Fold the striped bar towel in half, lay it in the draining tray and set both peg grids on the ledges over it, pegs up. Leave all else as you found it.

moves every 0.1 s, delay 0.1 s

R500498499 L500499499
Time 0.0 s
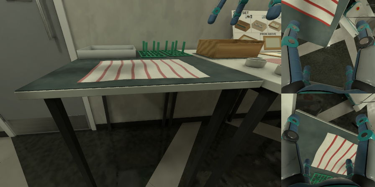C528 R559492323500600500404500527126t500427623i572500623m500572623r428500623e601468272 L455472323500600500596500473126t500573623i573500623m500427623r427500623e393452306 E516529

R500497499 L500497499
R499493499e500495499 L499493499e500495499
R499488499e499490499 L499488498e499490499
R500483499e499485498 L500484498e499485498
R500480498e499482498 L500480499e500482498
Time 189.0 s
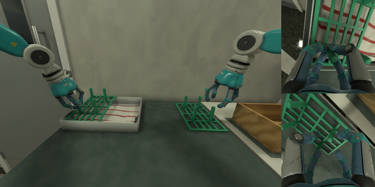C520 R577545352489597521483519403050t500468624i532500623m500532623r469500623e611492274 L432551355520593531554463576009t500513623i510500623m500491622r489500623e388460289 E506520

Lt499485491i477496485m495517490r519496489
Lt499485491i477496484m495517490r519496488
Lt499485491i477496484m495517490r519496488
Lt499485491i477496485m495517490r519496489
Lt499485491i477496485m495517490r519496489
L500497498t499485492i477496485m495517490r519496489
L500497496501500499500t499485491i477496485m495517490r519496488
L499497496502500499500t499485492i477496485m495517490r520496488
L499497497t499485491i477496485m495517490r520496488
L499497497t499485491i477496485m495515491r520496488
L500498498t499485491i477496485m495517490r519496488
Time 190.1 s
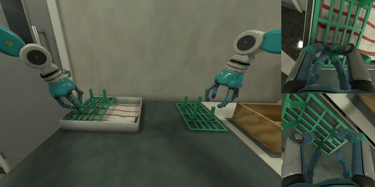C520 R577545352489597521483519403050t500468624i532500623m500532623r469500623e611492274 L432551354521592533554461575010t500514623i510500623m500491622r489500623e387459288 E506520

L500499499500500500500t499485491i477496485m495517490r519496488
L501499499499500500500t499485491i477496485m495517490r520496488
L501499500498500500500t499485491i477496485m495517490r520496488
L500500500498500500500t499485491i477496484m495517490r519496488
Lt499485491i477496484m495517490r519496488
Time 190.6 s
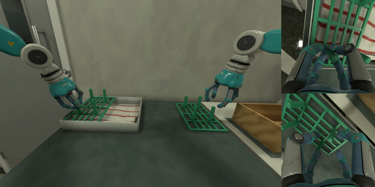C520 R577545352489597521483519403050t500468624i532500623m500532623r469500623e611492274 L432551354520593531554463576010t500514623i510500623m500491622r489500623e387459288 E506520

L499499500499500500500t499485491i477496485m495517490r519496488
L499499500498500500500t499485491i477496485m495517490r519496488
Lt499485491i477496484m495516490r519496488
L500499500499500500500t499485491i477496484m495517490r519496488
Lt499485491i477496485m495517490r519496489
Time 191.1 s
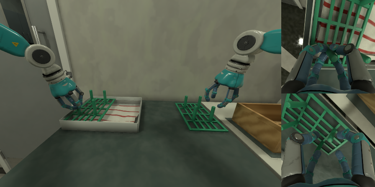C520 R577545352489597521483519403050t500468624i532500623m500532623r469500623e611492274 L431552354520594528554466577010t500514623i510500623m500491622r489500623e388461289 E506520

Lt499485491i477496485m495517490r519496489
Lt499485491i477496485m495517490r519495489
Lt499485491i477496485m495517490r519496488
Lt499485491i477496485m495517490r519496488
Lt499485491i477496485m495517490r519495488
Lt499485491i477496485m495517490r519495489
Lt499485491i477496485m495517490r519495489
Lt499485491i477496485m495517490r519495489
Lt499485491i477496485m495517490r519495488
L500499499t499485491i477496485m495517490r519495488
Lt499485491i477496485m495517490r519495488
L499499499t499485491i477496485m495517490r519495489
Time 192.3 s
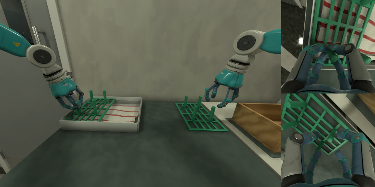C520 R577545352489597521483519403050t500468624i532500623m500532623r469500623e611492274 L431552354520594527554466577010t500513623i510500623m500491622r489500623e388461289 E506520

Lt499485491i477496485m495517490r519495489
Lt499485491i477496485m495517490r519495489
Lt499485491i477496485m495517490r519495489
Lt499485491i477496484m495517490r519495488
Lt499485491i477496485m495517490r519495488
Lt499485491i478496485m495517490r519495488
Rt500501500m500499500 L500499499t499486492i479498486m498515491r517498490
R500498499500501500500 Lt500494497i490498495m498507496r508498496
R500498499500503501500 Lt500501500i501500500m500499500r499500500
R500499500500506502500 Lt500502500i502500500m500498500r498500500
R500499500500509502500 Lt500503500i503500500m500497500r497500500
R499499499500511503500 Lt500503500i503500500m500496500r496500500
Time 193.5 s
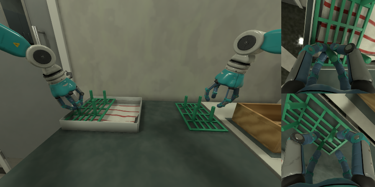C520 R577545353488597521478518404049t500469623i532500623m500531623r469500623e611492274 L431552354520594527554466577013t500516623i512500623m500489622r487500623e388461289 E506520

R499500498500512504500 Lt500509500i511500500m500488501r489500500
R500501498500513504500 L500497499t500513500i516500500m500483501r485500500
R500502499500513504500 L500494498t500510500r487500500
R499502500500513504500 L499489499
R499501500500513504500 L498485499
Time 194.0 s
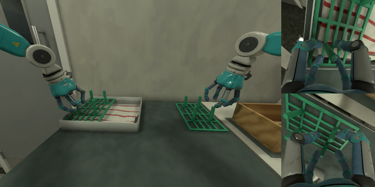C520 R576546352487596524456516412049t500469623i532500623m500531623r469500623e612494273 L431552354520594527554466577040t500528623i526500623m500474623r474500623e388461289 E506520

R499502499500513504500 L498481500
R500503498500513504500 L499478500
R500503498500513504500 L500476500
R500502499500513505500 L500475499
R499503499500514505500 L499477497
